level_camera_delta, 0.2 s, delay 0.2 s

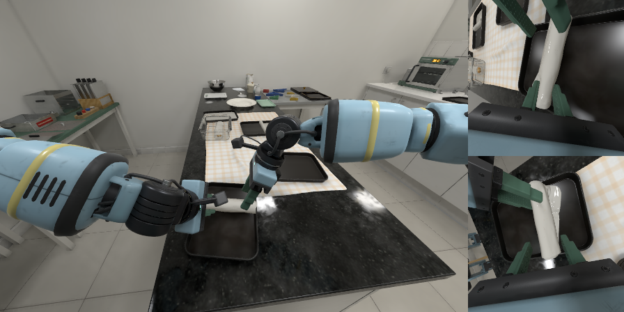R 34 344 294, -37 93 -8, 9 12 99, 58. L -66 373 288, 30 74 60, -7 64 -76, 27. Base. Head 0 35. Camera 411, 0 57 82, 100 0 0

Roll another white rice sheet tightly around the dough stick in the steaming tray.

R499505506471500503500 L500500500500500500497 B500500500
